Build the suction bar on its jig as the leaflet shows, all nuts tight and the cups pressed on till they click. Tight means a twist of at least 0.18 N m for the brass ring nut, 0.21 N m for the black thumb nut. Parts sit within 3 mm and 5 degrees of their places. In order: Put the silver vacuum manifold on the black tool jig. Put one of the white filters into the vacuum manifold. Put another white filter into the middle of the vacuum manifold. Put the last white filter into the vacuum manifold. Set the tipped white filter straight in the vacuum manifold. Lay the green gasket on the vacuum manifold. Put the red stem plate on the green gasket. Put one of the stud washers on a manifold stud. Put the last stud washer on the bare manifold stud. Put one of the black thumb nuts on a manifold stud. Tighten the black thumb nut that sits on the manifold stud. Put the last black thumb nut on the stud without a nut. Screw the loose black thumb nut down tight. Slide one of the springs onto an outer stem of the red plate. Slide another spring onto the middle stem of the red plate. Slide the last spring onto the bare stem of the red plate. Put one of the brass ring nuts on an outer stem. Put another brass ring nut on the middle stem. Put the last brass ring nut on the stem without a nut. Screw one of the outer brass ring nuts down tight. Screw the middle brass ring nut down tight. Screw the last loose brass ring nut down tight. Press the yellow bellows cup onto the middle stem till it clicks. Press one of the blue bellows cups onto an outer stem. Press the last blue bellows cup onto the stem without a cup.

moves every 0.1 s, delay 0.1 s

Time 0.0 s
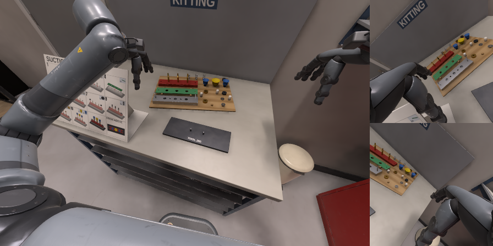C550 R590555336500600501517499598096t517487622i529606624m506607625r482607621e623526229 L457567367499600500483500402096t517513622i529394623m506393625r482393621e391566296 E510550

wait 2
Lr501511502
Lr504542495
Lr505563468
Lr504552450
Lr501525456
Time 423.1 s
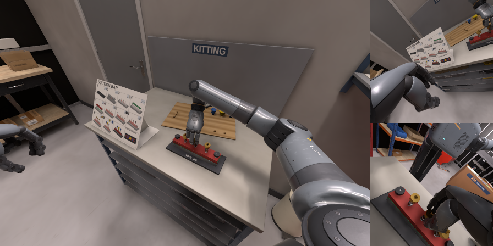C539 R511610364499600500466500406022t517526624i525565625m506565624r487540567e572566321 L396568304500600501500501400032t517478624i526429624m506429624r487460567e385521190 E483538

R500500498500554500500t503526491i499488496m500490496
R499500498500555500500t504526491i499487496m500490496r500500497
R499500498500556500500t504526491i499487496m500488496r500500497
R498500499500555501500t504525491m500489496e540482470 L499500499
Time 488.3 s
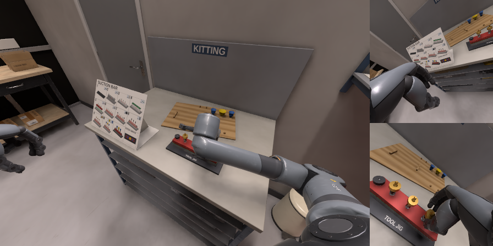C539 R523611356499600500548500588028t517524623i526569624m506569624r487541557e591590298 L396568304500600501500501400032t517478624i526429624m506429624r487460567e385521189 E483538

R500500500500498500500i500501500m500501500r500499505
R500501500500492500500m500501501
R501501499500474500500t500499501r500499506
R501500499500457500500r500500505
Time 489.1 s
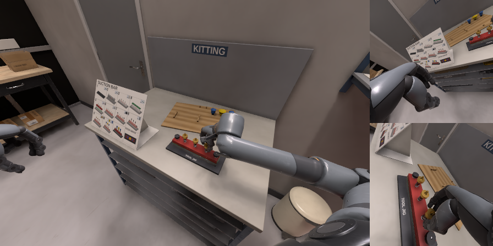C539 R523612356500600500455500590031t517523624i526570624m506571625r487540566e610575285 L395568304500600501500501400032t517478624i526429624m506429624r487460567e385521190 E483538

R501499500500448501500i500501501
R501499501500449501500e500488507
R501499501500449501500
R501499500500448501500
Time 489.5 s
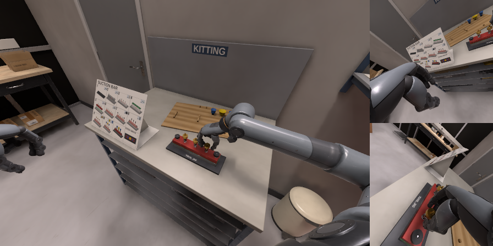C539 R523612356501600500409501542031t517523624i526571625m506571625r487540567e612568286 L396568304500600501500501400032t517478624i526429624m506429624r487460567e385521190 E483538

R500499500500447501500
R500499500499446501500
R500499500499447500500
R500499501499447500500t500504500i500495500m500497500
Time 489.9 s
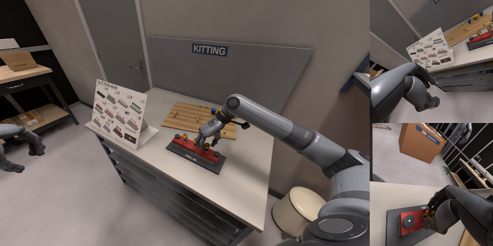C539 R524612356499600501406500465031t517523624i526571625m506571625r487540567e603573297 L395568304500600501500501400032t517478624i526429624m506429624r487460567e385521189 E483538

R500499501499447500500t500506500i499493500m500495500e463500534
R499499500500450499500m500495500 L500500500
R500498500500470499500t500504499i500496499m500498499
R500499500499495499500t501511497i499493498m500495498r500500498
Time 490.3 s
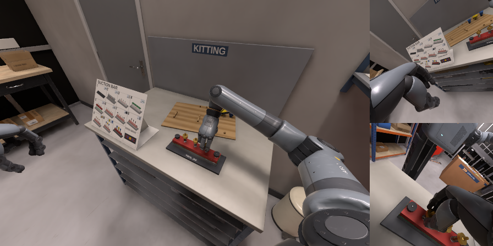C539 R524611356499600501453500412022t517527624i525566625m506566625r487540567e588574310 L396568304500600501500501400032t517478624i526429624m506429624r487460567e385521189 E483538

R500500499500522500500t501519494i499490497m500492497r500500497
R500500499500542500500t502520494i499489497m500491497e530496478
R500499498500550500500r500500497
R499499499500552500500t503518494r500500497
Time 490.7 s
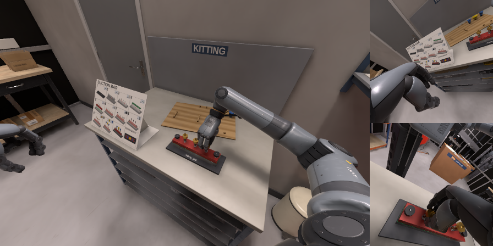C539 R524612356500600501422500437019t516529623i525565625m506565624r487540564e592574307 L395568304500600501500501400032t517478624i526429624m506429624r487460567e384521189 E483538

R499500499500552500500t503517495i499491497m500493497r500500497
R499500500500552501500t503515495i499492497r500500497
R499500500500550501500t503514496m500494498r500500497
R499500500500548500500t502513496i499493498m500495498
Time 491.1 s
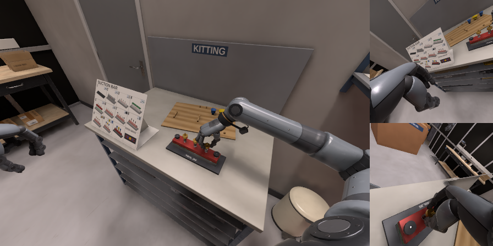C539 R523612356500600500400500510019t517529623i525565624m506565624r487540560e607568293 L396568304500600501500501400032t517478624i526429624m506429624r487460567e385521190 E483538

R498500500501547500500t502515496i499491498m500494498r500501498e511499480
R499499500501548500500t502517495m500493497e504519485
R499499501500550501500t503518494i499490497m500492497r500501499
R499499502501552500500t503517495r500501499
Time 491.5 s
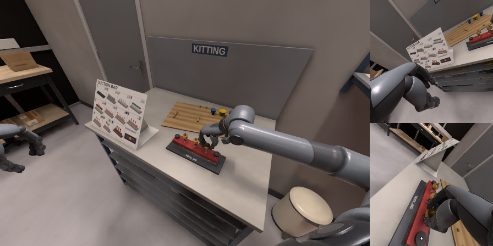C539 R523611355500600500432500573019t516529623i525565625m506565624r487541558e612567284 L396568304500600501500501400032t517478624i526429624m506429624r487460567e385521190 E483538

R499499502501552499500
R500499502501552500500t502514496i499492498m500494498r500501499
R500498502500552500500t501507498i500497499m500497499
R500498502500552499500t500501500i500501500m500501500r500499501
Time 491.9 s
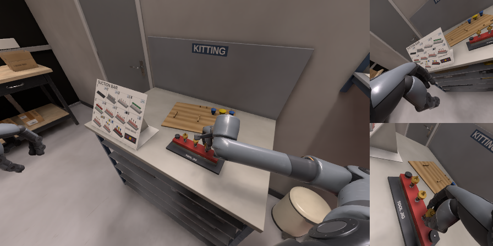C539 R523612356498600500502500600019t517529623i525564625m506565624r487542557e606579289 L396568304500600501500501400032t517478624i526429624m506429624r487460567e385521190 E483538

R500498502500536498500t500499500i500501500r500499501
R500499501500513498500i500502500m500502500
R501501500500486499500t500499500i500503500m500502500
R502501499499463499500t500497500i500504500m500504500
